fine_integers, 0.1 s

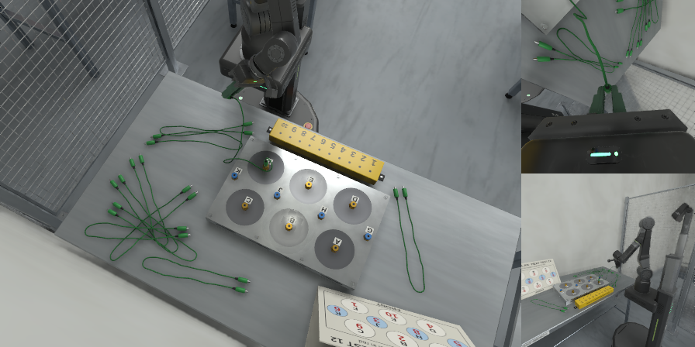R 364 38 223, 41 -54 -73, 69 -34 64, 12. Base. Camera 909 418 1195, -34 -17 -93, -44 90 0
36350,3782,22279,21074,11461,1355,1242,0,0,0

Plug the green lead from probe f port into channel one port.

36069,8897,24079,21999,10603,3710,43,-9,4,-3
